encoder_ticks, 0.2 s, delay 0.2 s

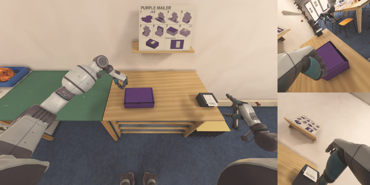R joints 18 97 -72 105 91 60 -7, 468 -618 971, 79 7 -61, 61 5 79, 85, tips 22 -13 152, 21 129 153, 8 54 93. L joints 51 37 -44 91 84 -79 -53, 653 140 960, 0 1 -100, -3 100 1, 0, tips 21 -51 153, 30 -64 155, 6 -62 153. Torso joints 567. Base. Head 0 50. Camera 107 0 1542, 64 0 -77, 0 -100 0
2254,3149,1232,3241,3083,2733,1971,85,22,-13,152,21,129,153,8,54,93,2632,2474,1543,3084,3001,1144,1448,0,21,-51,153,30,-64,155,6,-62,153,567,0,0,2048,2048,2618

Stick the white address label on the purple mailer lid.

2248,3110,1222,3220,3096,2780,1941,64,22,4,153,21,118,154,8,54,93,2633,2474,1544,3084,3001,1144,1448,0,22,-60,150,29,-56,152,6,-60,153,567,0,0,2048,2048,2618
